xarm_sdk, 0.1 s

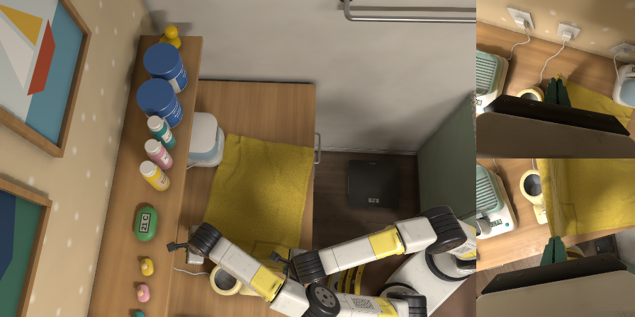R 424 361 1166, 14 13 -98, 66 -76 0, 2. L 683 558 1166, 24 25 -94, 73 -69 0, 2. Camera 387 450 2526, 30 -15 -94, -64 -76 -8
right.set_servo_cartesian([423.5, 360.8, 1166.4, -179.8, -11.1, 40.9])
right.set_gripper_position(16)
left.set_servo_cartesian([683.1, 558.0, 1165.9, -179.8, -20.3, 46.4])
left.set_gripper_position(18)

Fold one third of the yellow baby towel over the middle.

right.set_servo_cartesian([426.7, 355.5, 1150.6, -178.2, -9.8, 40.1])
right.set_gripper_position(0)
left.set_servo_cartesian([687.4, 554.0, 1151.3, -179.8, -19.5, 48.3])
left.set_gripper_position(0)
